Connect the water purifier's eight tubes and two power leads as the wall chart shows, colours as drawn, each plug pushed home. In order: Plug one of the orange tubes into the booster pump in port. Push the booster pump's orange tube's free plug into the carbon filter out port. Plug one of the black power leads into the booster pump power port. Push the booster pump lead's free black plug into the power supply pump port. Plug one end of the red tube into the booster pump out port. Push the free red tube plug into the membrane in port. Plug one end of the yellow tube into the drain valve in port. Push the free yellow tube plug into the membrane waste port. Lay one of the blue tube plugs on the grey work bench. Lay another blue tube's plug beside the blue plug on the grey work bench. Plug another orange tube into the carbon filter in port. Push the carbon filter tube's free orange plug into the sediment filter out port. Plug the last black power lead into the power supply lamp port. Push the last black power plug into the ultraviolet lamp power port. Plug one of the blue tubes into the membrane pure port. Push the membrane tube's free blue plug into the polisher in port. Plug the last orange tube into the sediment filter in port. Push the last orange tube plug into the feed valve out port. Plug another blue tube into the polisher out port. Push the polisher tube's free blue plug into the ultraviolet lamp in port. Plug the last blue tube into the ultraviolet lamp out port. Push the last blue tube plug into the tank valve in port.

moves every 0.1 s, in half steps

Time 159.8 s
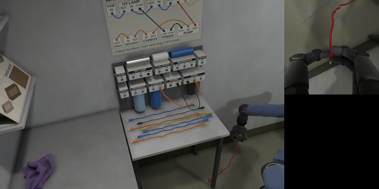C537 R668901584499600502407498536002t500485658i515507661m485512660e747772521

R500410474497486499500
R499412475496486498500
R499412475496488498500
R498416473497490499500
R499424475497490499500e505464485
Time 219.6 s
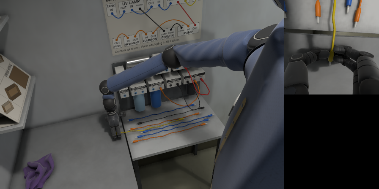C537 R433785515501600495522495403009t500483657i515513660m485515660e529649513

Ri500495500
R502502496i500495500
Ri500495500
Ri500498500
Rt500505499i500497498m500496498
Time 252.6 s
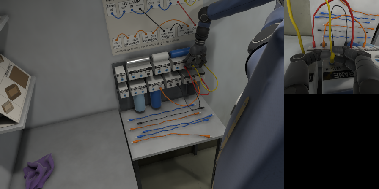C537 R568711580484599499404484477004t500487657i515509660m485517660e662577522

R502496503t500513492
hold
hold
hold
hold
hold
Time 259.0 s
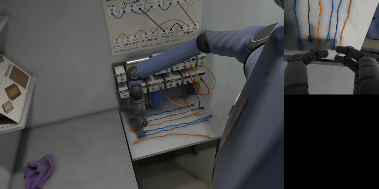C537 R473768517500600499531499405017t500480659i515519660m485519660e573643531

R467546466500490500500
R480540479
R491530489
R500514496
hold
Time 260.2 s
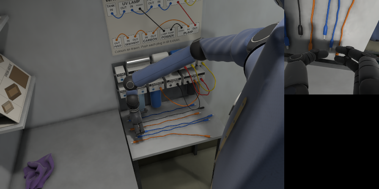C537 R468778512500600499536499407017t500480659i515519660m485519660e567649527

R518542503503502501500
R524552504
R522554505
R514542500
R508528497
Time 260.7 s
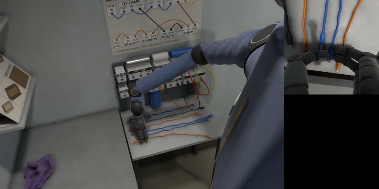C537 R473793514500600499535499406017t500480659i515519660m485519660e568655524

R502514499
R501506497
R502502499
Rt500505500i500495500m500496501
R502500499502502499500
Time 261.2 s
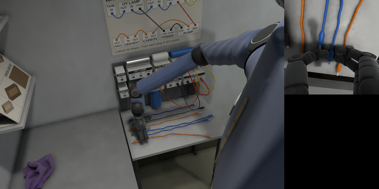C537 R473794514500600499535499406013t500482659i515518660m485518660e568656524

Ri500495500
Rt500504500i500495500m500495500
Rt500501500i500495500m500495500
Rt500498500i500494500m500499500
Ri500494499
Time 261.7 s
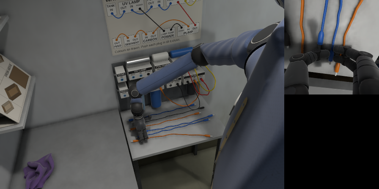C537 R473794514500600499534499406008t500483659i515512661m485515660e568656524

R502502499i500494499m500501500
R502502499i500494499
Ri500494499
R502502499i500494499
Rt500505498i500497498m500498500
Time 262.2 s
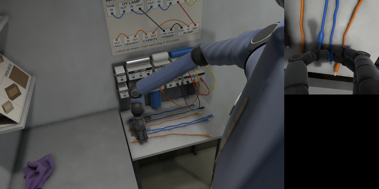C537 R473794514500600499534499406007t500481659i515508661m485515659e568656523

Rt500511494i500493495m500494497
Rt500516491i500488492m500489495
Rt500515491m500489495
hold
Ri500487492
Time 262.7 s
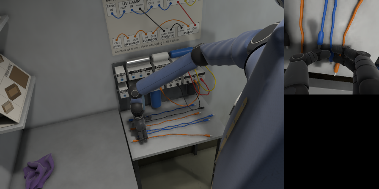C537 R473794513500600499534499406003t500486657i515508660m485514658e568656523

Rt500512493i500488493
Rt500510495i500490494m500492497
Rt500507496i500491495m500494498
R500496500t500506497i500493496m500495499
R500478500
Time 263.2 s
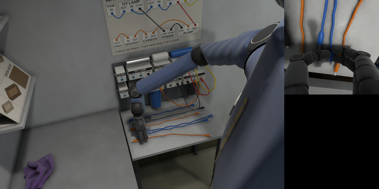C537 R473794514500600499534499406003t500485658i515509661m485514659e568656523

R492458498
R474440495t500508496i500491495m500493497
R453432489500502500500
R436430484
R423434482500504500500t500510495i500490494m500492496
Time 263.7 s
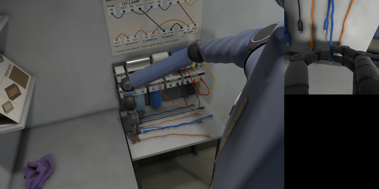C537 R461778512500600500533500406003t500485658i515509661m485514659e563651525

R414450478502504499500
R410470476502504499500
R413492474t500511494i500488494m500491496
R424512477503502501500
R443528481
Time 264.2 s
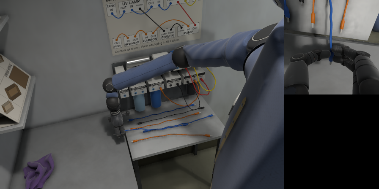C537 R440775507500600500530500405002t500486658i515508661m485513660e542653517

R465534489
R484532493t500509495i500490494m500493496
R498524497t500507497i500492496m500494498
R502510499t500504498i500494496m500496498
hold
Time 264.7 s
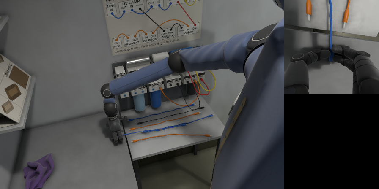C537 R435783506500600501530501405003t500485659i515509662m485514660e536656512

R501496497
Rt500506497i500493496
Rm500495498
Rt500507497i500492496
Ri500492495
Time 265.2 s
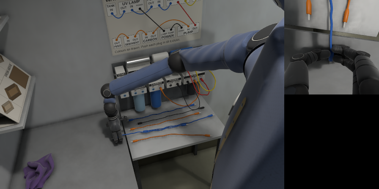C537 R435783505500600501530501405003t500485659i515509662m485514660e536656512

hold
Rt500503497i500498496m500498498
Rt500497499i500506497m500503499
Rt500494500i500510498m500505500
Ri500509499m500505500
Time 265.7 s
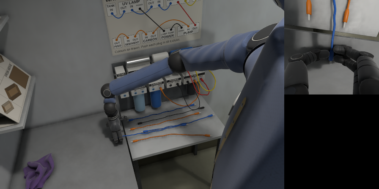C537 R435783506500600501530501405012t500481658i515515660m485517660e537656512

hold
Ri500502500
hold
R503490498
R506470499
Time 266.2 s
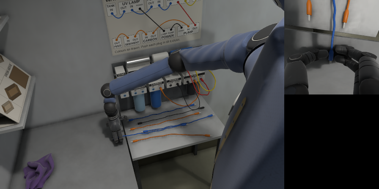C537 R436782506500600501530501405018t500479659i515519660m485519660e537656513

R520454502
R553456509
R586466524497502499500
R602478547494504499500
R605488562493506497500
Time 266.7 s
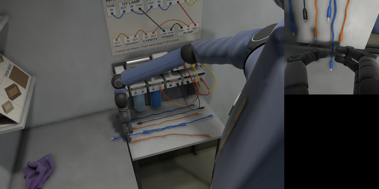C537 R452773512499600500529500404018t500479659i515519660m485519660e554651523

R601496557492510498500e582476534
R591500544492510498500
R578508531493506497500
R559516520
R535524507
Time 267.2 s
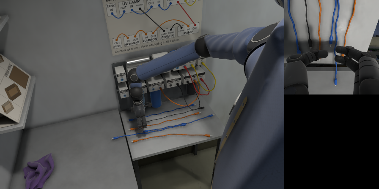C537 R476776523501600495522494403018t500479659i515519660m485519660e573646529

R516526499
R505514497
R502502499500502500500
R502496499
hold
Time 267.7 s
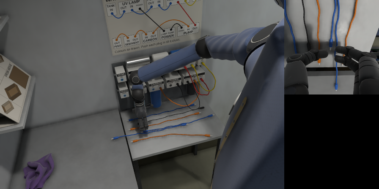C537 R477779524501600494522494403018t500479659i515519660m485519660e574648529

hold
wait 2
R503502498
R513522499500502500500
R523540502
R525548503497504499500
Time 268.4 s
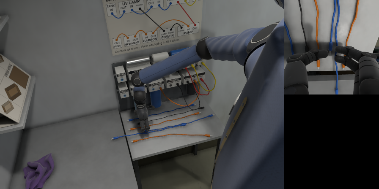C537 R479784524502600494521494402018t500479659i515519660m485519660e575650528

R523546502
R516538499500502500500
R506524499
R501512497
R502506496
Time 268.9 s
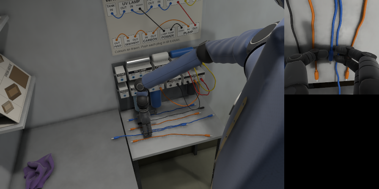C537 R482794524502600492519492402017t500479659i515519659m485519660e575654526

R502504496
Rt500506500i500496501m500496501
R501502497m500496501
Rm500496501
Rt500504500i500502501m500495500
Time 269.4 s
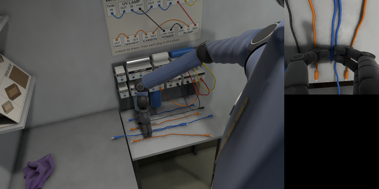C537 R482794524502600493519492402011t500483659i515517660m485517660e575654526

R502502499t500503500m500495500
Rt500499500i500500501m500499500
Rt500502498i500496500m500497499
Rt500503497i500496499
Ri500496499m500497499
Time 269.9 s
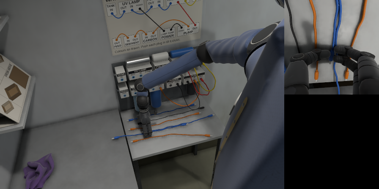C537 R482794524502600493519492402007t500485658i515516659m485515660e575654526

Ri500497499
Rt500503499m500496499
Rt500504498i500497499
Ri500496499m500496499
R502502499t500505498m500495499
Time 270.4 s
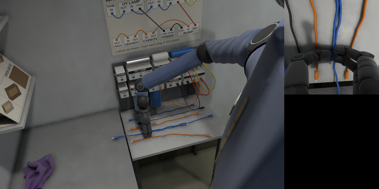C537 R482794524501600493519492402005t500486658i515514659m485514659e575654526

Rt500505497i500496499m500495498
Rt500506497i500496499m500494498
Ri500495498
Rt500507496m500493497
Ri500494498
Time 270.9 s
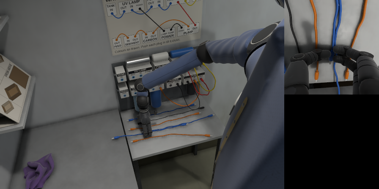C537 R482794524501600493519492402004t500487658i515513659m485514659e575654526

Rt500508496m500492497
hold
Rt500509495i500494498m500491497
hold
R501490497t500510494i500493497m500490496
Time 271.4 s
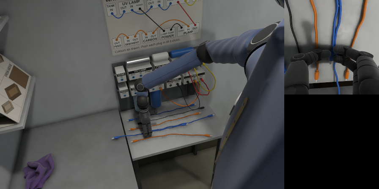C537 R482794524501600493519492402004t500487658i515512659m485514659e575654526

R498472497
R482450497t500511493i500492496m500489495
R460434497503500501500t500512493
R440428495503498501500i500492496m500488495
R430428489503496501500t500513492m500488494
